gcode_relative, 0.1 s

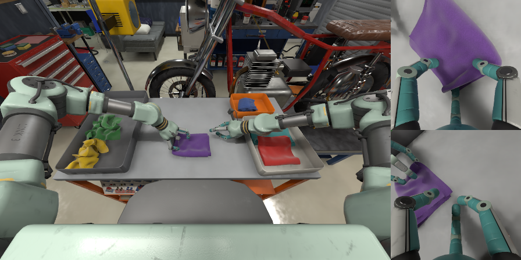R 530 -120 927, 36 67 -65, 34 -74 -58, 29, tips 0 -45 147, 10 6 147, -10 6 146. L 481 81 907, 5 -42 -91, -95 25 -17, 74, tips 0 45 147, 39 -22 147, -39 -23 146. Base. Head 0 52. Camera 102 -1 1488, 61 0 -79, 0 -100 0

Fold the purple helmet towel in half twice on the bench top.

T2 G91 G1 X0.1 Y0.4 Z1.3 A0.3 B-1.5 C0.5 S76.1
